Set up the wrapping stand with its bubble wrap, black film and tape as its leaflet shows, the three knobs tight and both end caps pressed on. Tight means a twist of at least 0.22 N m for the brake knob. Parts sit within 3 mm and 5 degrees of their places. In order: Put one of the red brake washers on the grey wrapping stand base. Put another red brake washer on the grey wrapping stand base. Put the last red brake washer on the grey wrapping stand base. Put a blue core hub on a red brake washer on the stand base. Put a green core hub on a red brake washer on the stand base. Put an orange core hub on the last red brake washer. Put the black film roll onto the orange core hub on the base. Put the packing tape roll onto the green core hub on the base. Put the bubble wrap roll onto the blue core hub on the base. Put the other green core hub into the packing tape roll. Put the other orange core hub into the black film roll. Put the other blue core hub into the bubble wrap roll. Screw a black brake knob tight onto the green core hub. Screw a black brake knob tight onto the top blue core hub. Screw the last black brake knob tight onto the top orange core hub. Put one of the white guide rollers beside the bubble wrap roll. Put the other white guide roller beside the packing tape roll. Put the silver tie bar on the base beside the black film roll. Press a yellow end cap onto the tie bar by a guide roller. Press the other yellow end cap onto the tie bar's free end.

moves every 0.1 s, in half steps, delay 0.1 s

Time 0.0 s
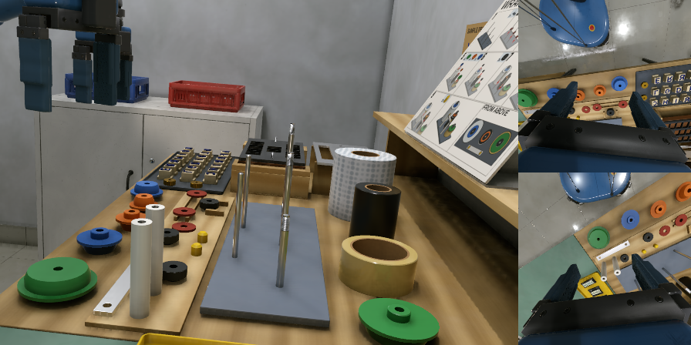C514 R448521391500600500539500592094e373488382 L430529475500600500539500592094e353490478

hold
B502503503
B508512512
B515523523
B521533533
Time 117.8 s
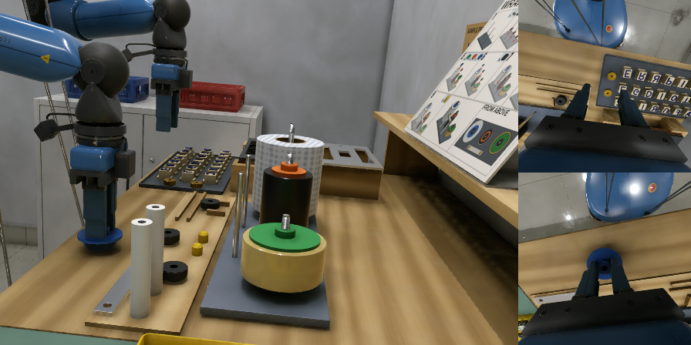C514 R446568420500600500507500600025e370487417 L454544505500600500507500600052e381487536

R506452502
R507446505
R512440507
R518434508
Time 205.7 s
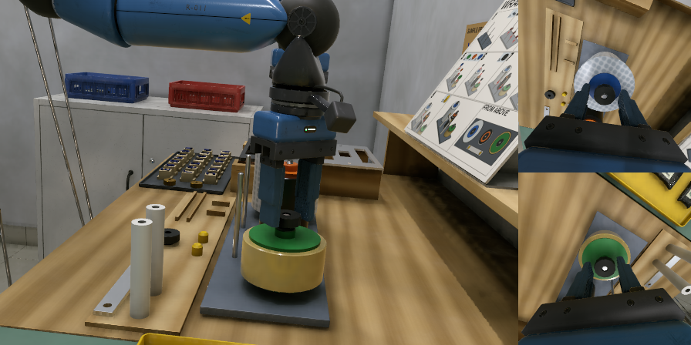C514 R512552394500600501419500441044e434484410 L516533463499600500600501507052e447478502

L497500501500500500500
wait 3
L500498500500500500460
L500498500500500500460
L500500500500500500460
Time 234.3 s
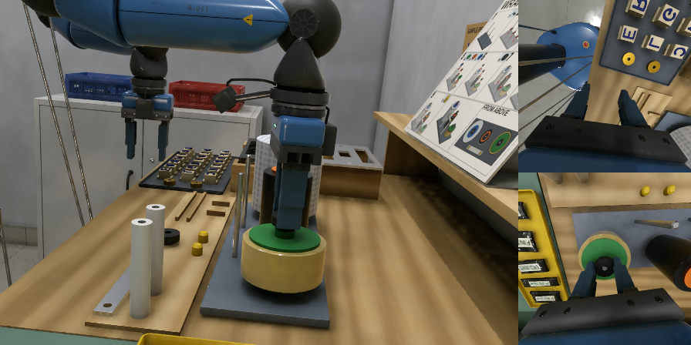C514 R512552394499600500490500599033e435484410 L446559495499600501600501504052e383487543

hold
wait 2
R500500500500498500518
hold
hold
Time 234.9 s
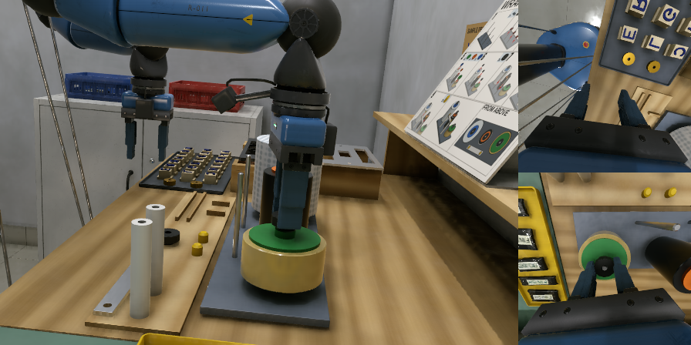C514 R512552394499600500488500599033e435484410 L446559495499600501600501504052e383487543

hold
hold
hold
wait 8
R500494500
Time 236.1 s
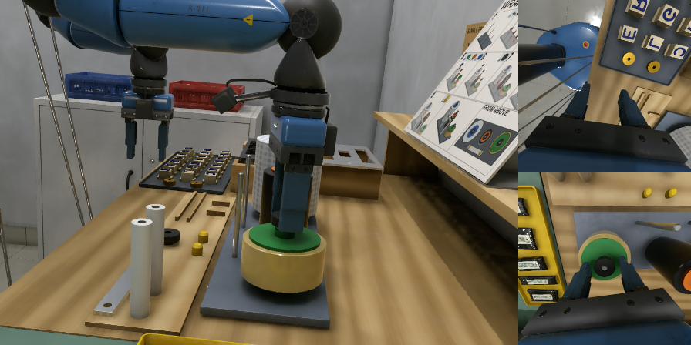C514 R512552394499600500488500599051e435484410 L446559495499600501600501504052e383487543

R500488500
R499480502
R497474501500498500500
R497466501500492500500
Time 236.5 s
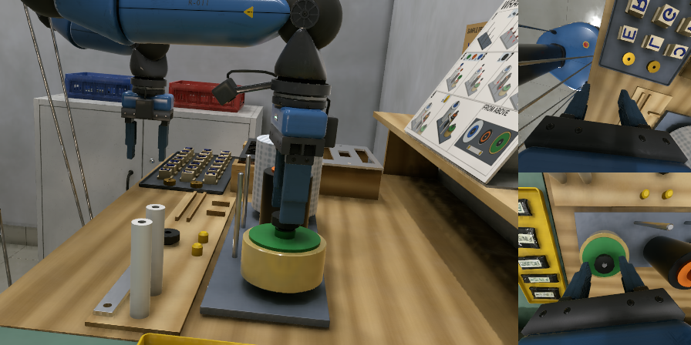C514 R511547394499600500486500599051e434484411 L446559495499600501600501504052e383487543

R497462503500486500500
R493456506500482500500
R487454510500478500500
R476464520500474500500
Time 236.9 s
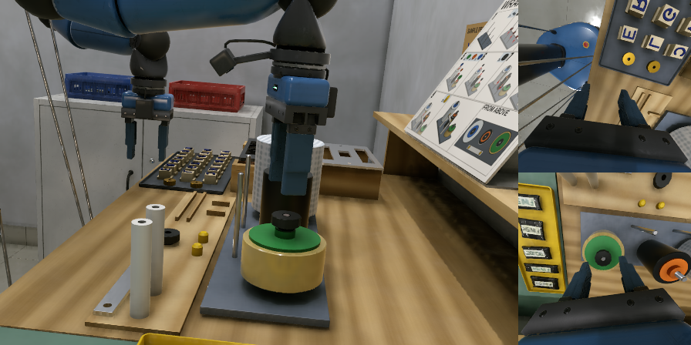C514 R509537396500600500471500596051e432485411 L446559495499600501600501504052e383487543

R463478530500472500500
R455486535500472500500
R449492537501472503500
R450496540501470503500
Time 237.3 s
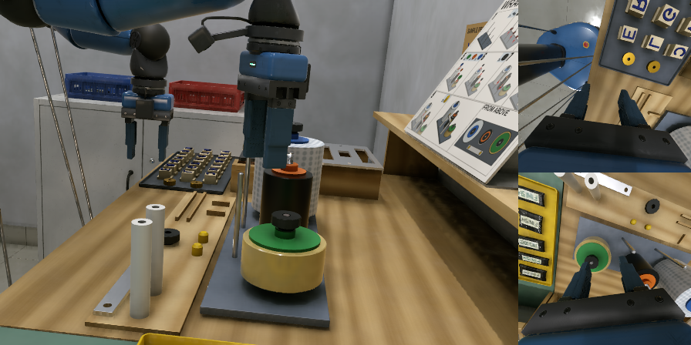C514 R500535403500600500453500589051e423488414 L446559495499600501600501504052e383487543

R450498540500468500500
R449502537500466500500
R447506536500466500500
R449508537502466501500
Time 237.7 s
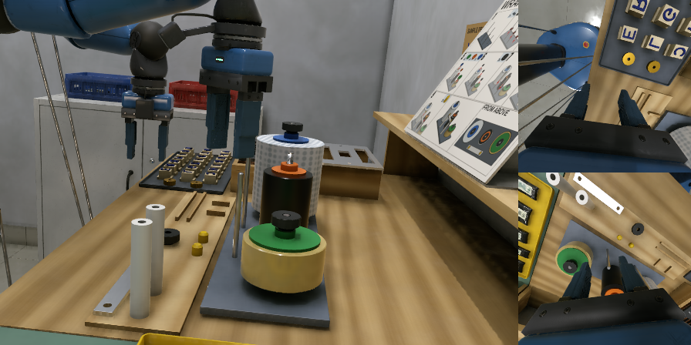C514 R489535412500600499432501574051e411491417 L446559495499600501600501504052e383487543

R449512537502466501500
R453518534500466500500
R458524532500466500500
R464532528502464501500
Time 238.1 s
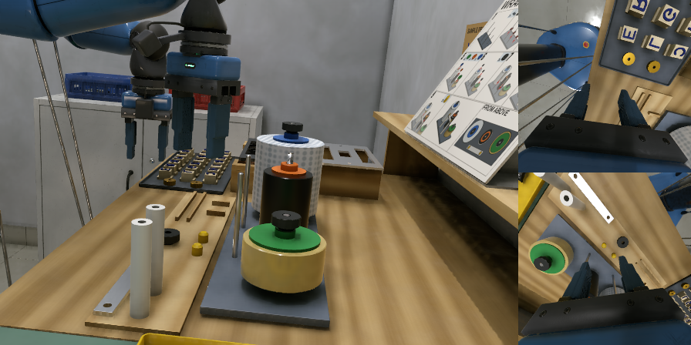C514 R478539419500600499415500553051e400492418 L446559495499600501600501504052e383487543

R468540523502466501500
R472544520500466500500
R477544518501466498500
R483542514501468498500
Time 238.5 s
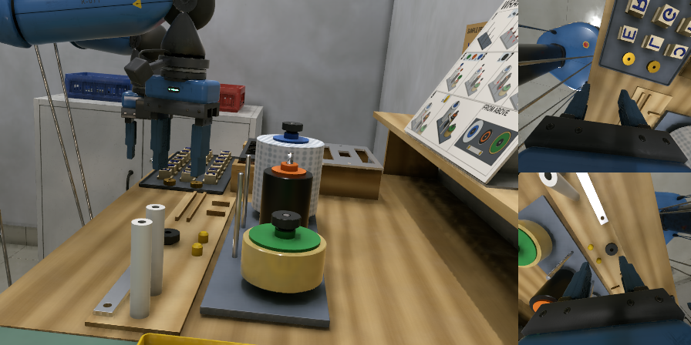C514 R472549424500600500404500528051e393491417 L446559495499600501600501504052e383487543

R487542510500468500500
R492538508500470500500
R493536506500472500500
R494532504500472500500
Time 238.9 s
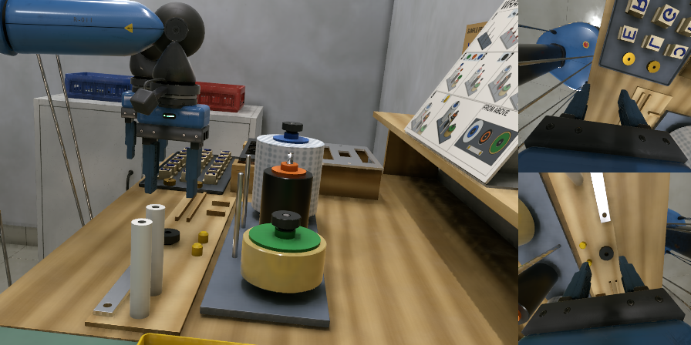C514 R470558426500600500400500505051e391491417 L446559495499600501600501504052e383487543

R496528505502474501500
R498526504502476501500
R499522502501478498500
R500518500501482498500
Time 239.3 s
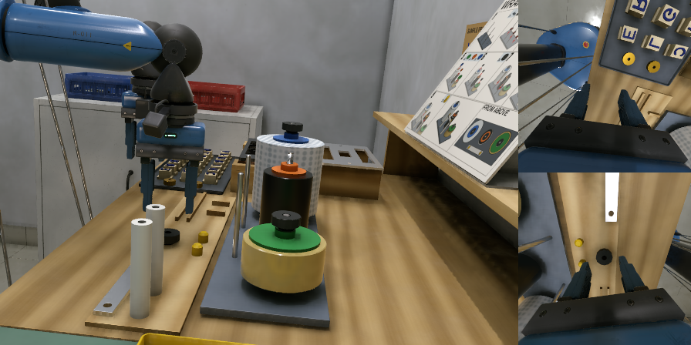C514 R470563427500600500401500486051e392491417 L446559495499600501600501504052e383487543

R500514500500488500500
R502510501
R499506502
hold
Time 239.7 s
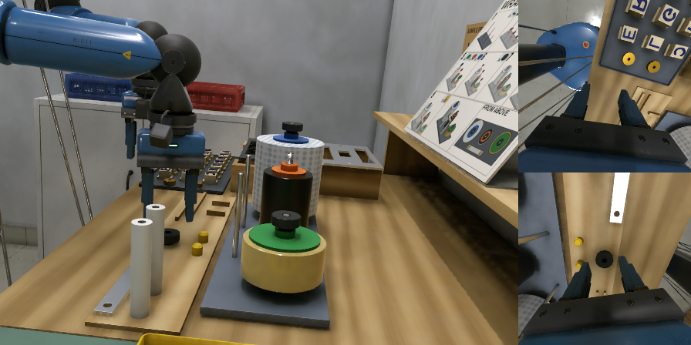C514 R470566427500600500402500480051e392491417 L446559495499600501600501504052e383487543

R500500500
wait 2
R500504500
R500512500
R500518500
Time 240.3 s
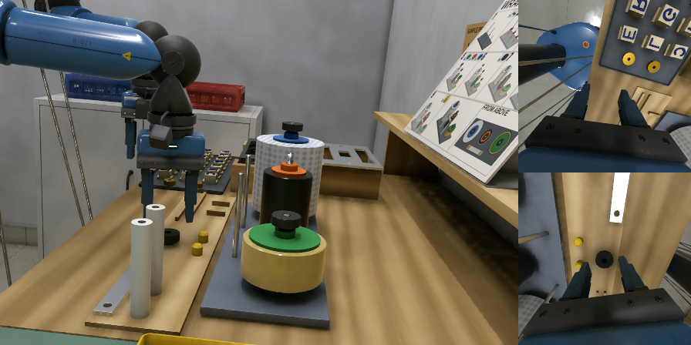C514 R470567427500600500402500480051e392491417 L446559495499600501600501504052e383487543

R502522501
R502522501
R500520500
R500514500
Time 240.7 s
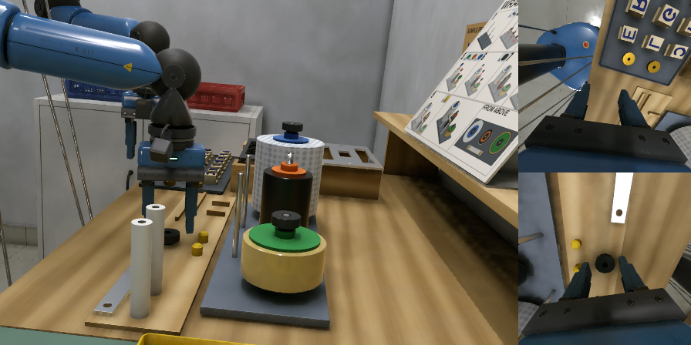C514 R470572427500600500402500480051e394491417 L446559495499600501600501504052e383487543

R500508500
R498504499
hold
R500500500
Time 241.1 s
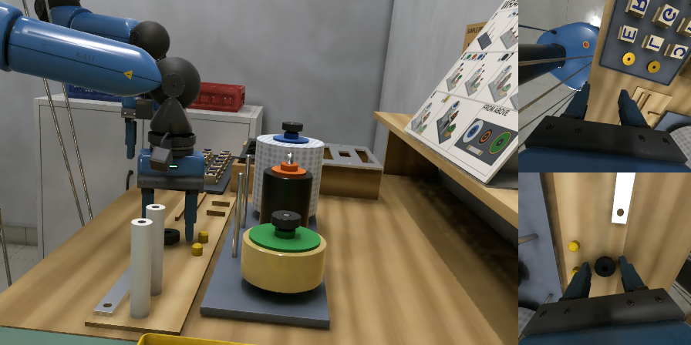C514 R470574427500600500402500480051e394491417 L446559495499600501600501504052e383487543

hold
R500500500498500499460
R500500500498500499460
R500500500500500500460
hold
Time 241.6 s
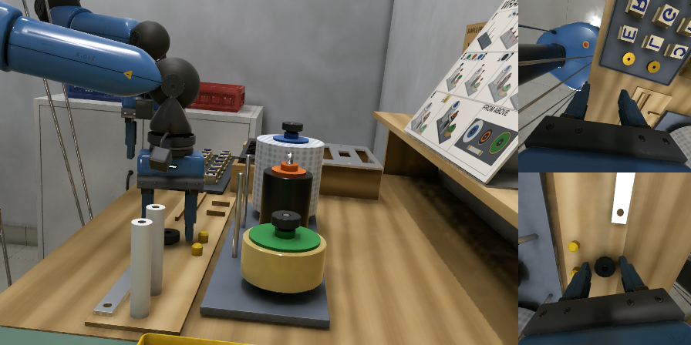C514 R470574427500600500402500480048e394491417 L446559495499600501600501504052e383487543

R500498500500500500460
R500498500500500500467
hold
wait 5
R500492500
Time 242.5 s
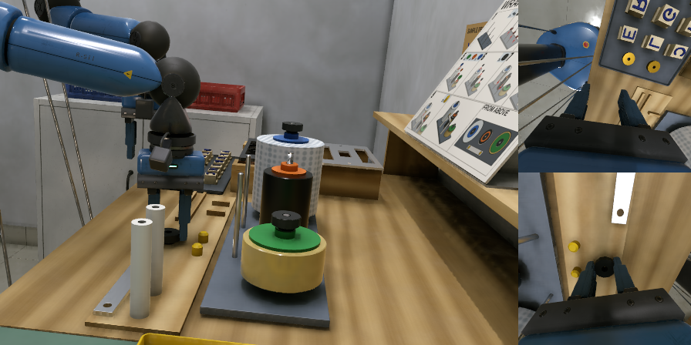C514 R470574427500600500402500480033e394491417 L446559495499600501600501504052e383487543

R499484502
R500474500
R500464500
R502452501
